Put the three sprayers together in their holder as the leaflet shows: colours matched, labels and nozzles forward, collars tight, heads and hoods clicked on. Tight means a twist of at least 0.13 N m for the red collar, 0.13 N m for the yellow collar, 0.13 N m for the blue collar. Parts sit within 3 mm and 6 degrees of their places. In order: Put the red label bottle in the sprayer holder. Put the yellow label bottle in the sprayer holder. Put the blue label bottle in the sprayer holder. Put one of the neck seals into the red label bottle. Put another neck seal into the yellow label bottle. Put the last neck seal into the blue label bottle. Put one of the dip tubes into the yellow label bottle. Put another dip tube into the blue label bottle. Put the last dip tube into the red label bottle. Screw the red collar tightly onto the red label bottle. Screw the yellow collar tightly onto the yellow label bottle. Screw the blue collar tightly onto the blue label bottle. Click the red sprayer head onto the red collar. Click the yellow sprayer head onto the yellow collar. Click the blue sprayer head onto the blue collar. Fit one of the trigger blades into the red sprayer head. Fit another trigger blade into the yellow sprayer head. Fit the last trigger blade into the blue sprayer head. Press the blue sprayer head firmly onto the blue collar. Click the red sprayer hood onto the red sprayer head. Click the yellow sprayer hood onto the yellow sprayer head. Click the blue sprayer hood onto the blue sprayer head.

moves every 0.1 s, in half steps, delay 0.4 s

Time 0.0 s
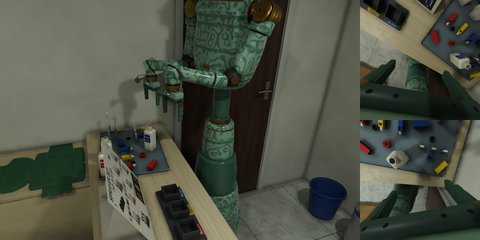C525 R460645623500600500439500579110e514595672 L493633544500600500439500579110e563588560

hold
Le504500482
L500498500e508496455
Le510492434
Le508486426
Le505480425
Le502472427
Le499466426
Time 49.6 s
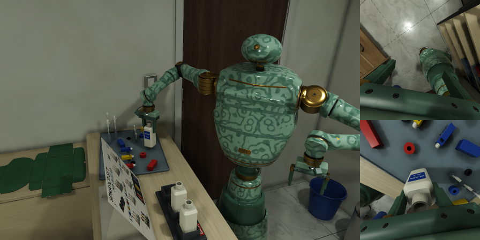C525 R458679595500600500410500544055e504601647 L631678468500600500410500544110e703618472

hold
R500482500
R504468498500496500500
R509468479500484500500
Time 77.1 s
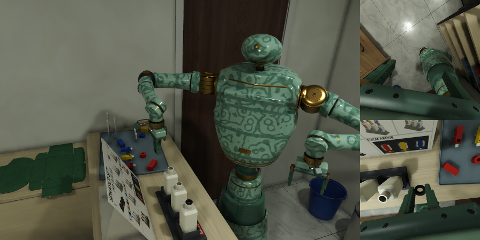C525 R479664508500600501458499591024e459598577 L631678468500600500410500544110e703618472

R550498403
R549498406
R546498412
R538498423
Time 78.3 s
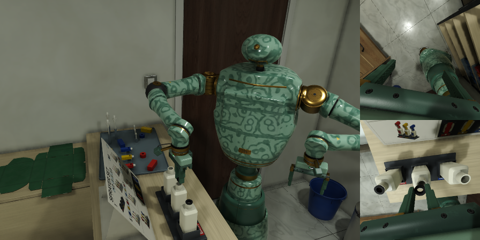C525 R502666463500600500458500591024e475598529 L631678468500600500410500544110e703618472

hold
R497506504
R497512506
R497516506
R499514503
R501510502
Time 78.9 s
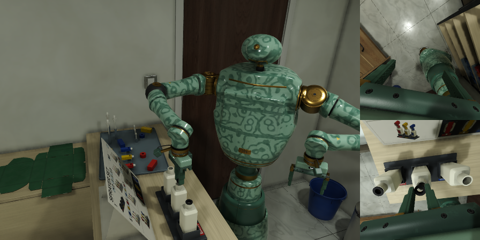C525 R502667463500600500457500591024e475598529 L631678468500600500410500544110e703618472

R501506502
R500504500
hold
hold
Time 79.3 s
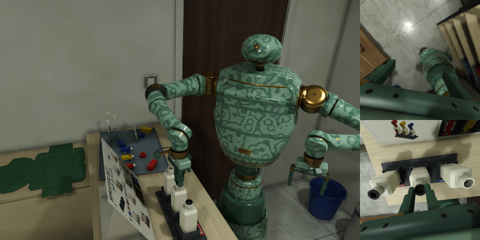C525 R501670464500600500458500591024e475600529 L631678468500600500410500544110e703618472

R501504502500500500519
hold
hold
R498506501
hold
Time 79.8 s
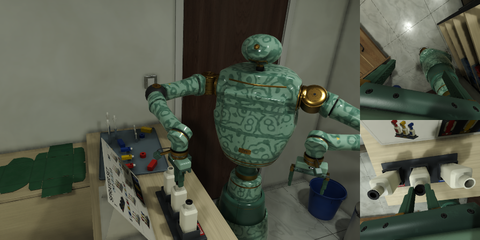C525 R502670464500600500458500591024e475600529 L631678468500600500410500544110e703618472

R498502501
R498498501
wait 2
R501498502
hold
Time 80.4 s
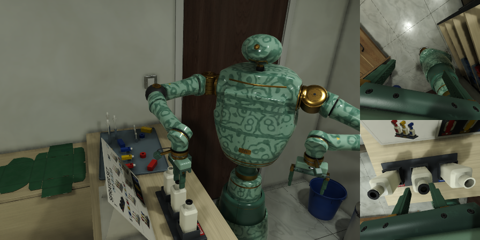C525 R501669464500600500458500591043e475600529 L631678468500600500410500544110e703618472

hold
hold
hold
hold
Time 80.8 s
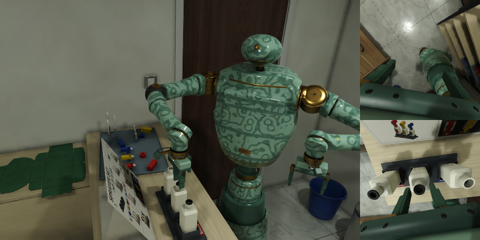C525 R501669464500600500458500591043e475600529 L631678468500600500410500544110e703618472

R502486499
R502472499
R502470499
R501480502
R501490502
hold
